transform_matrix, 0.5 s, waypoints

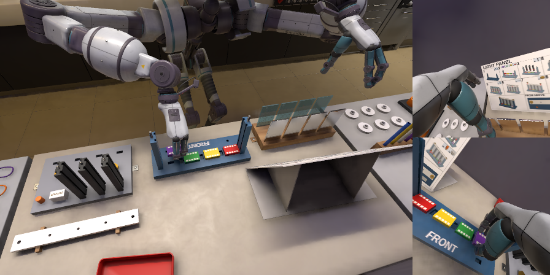R 695 -359 66, 1 -9 -100, 98 -18 2, 32, tips 21 31 153, 29 83 155, 6 84 154. L 790 201 281, 22 -8 -97, -95 -24 -20, 119, tips 21 14 152, 30 -130 154, 6 -130 154. Camera 1136 -459 669, -57 27 -78, 41 91 2
right matrix: 0.178 0.984 0.006 0.695 0.980 -0.177 -0.088 -0.359 -0.086 0.021 -0.996 0.066; gripper: 0.032; thumb: 0.021 0.031 0.153; index: 0.029 0.083 0.155; middle: 0.006 0.084 0.154
left matrix: 0.221 -0.949 0.225 0.790 -0.966 -0.245 -0.084 0.201 0.135 -0.199 -0.971 0.281; gripper: 0.119; thumb: 0.021 0.014 0.152; index: 0.030 -0.130 0.154; middle: 0.006 -0.130 0.154

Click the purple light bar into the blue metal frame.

right matrix: 0.178 0.984 0.015 0.712 0.980 -0.176 -0.087 -0.379 -0.083 0.030 -0.996 0.049; gripper: 0.017; thumb: 0.025 0.060 0.144; index: 0.029 0.064 0.149; middle: 0.006 0.074 0.151
left matrix: 0.221 -0.949 0.225 0.790 -0.966 -0.244 -0.085 0.200 0.135 -0.198 -0.971 0.281
